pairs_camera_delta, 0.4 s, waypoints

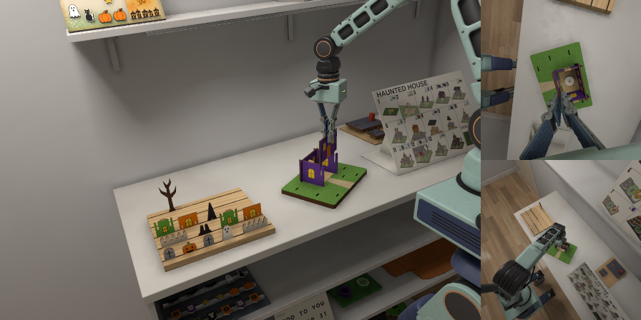R 282 -77 1171, 10 89 44, -78 -20 59, 3. Base. Camera 650, -10 -89 -44

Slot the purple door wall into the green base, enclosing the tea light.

position x=+2 y=+9 z=+4 grip=-3 | base forward=+0 left=+0 turn_left=+0.0
